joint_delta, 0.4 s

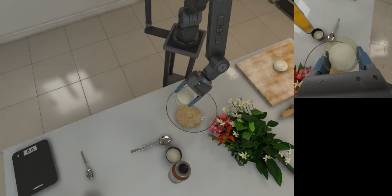R joints -35 16 140 -83 45 -52, 367 97 215, 58 -45 -68, -41 -88 23, 68. Camera 748 107 900, -42 -20 -89, -37 93 -3

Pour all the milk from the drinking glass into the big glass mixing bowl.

R458473542557495390491
